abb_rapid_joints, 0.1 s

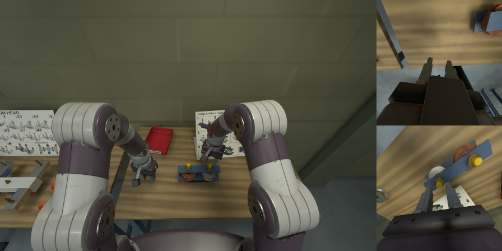R joints -11 27 18 100 0 34 35, 449 -115 179, 1 0 -100, 41 91 1, 34. L joints -2 17 24 117 0 22 -14, 375 176 165, 1 0 -100, -27 -96 0, 34. Torso joints 802. Base. Camera 25 0 832, 72 -1 -70, -1 -100 0
T_ROB_R: MoveAbsJ [-10.7,27.0,17.6,100.5,0.3,34.2,34.6], vmax, fine, tool0;
T_ROB_R: g_MoveTo 34.0;
T_ROB_L: MoveAbsJ [-2.3,16.5,23.8,117.0,0.5,21.9,-13.6], vmax, fine, tool0;
T_ROB_L: g_MoveTo 34.0;
Set_torso [802.0];
Set_base [0.0,0.0,0.0];

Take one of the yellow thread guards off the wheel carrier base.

T_ROB_R: MoveAbsJ [-10.5,29.3,18.6,99.5,0.3,32.0,34.4], vmax, fine, tool0;
Set_base [0.2,0.1,0.0];
